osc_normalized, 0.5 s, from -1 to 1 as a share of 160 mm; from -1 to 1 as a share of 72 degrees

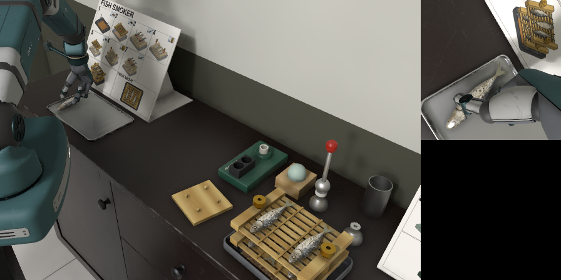R 87 599 875, -36 -48 -80, 48 64 -60, 0, tips 64 39 115, 21 47 121, 5 40 64. Base. Camera 343 -625 1597, 12 79 -60, 99 -15 1

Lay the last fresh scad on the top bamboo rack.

[0.015, 0.006, 0.000, 0.000, 0.000, -0.014, 1.00, 0.000, 0.000, 0.000, 0.000, 0.000, 0.000, 0.000, 0.000, 0.000, 0.000, 0.000, 0.000]
